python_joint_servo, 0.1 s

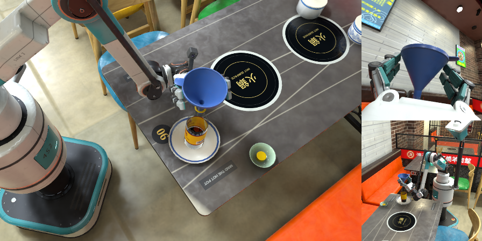R joints -26 56 160 -131 90 -90, 638 85 295, 34 -68 66, -90 -44 0, 108. Torso joints 5. Camera 625 -322 918, -5 46 -88, 98 18 4
arm.servo_j([-0.454, 0.984, 2.791, -2.286, 1.566, -1.566])
arm.gripper.move(0.108)
torso.move(0.005)

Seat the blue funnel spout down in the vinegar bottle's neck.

arm.servo_j([-0.455, 0.998, 2.799, -2.284, 1.567, -1.567])
arm.gripper.move(0.095)
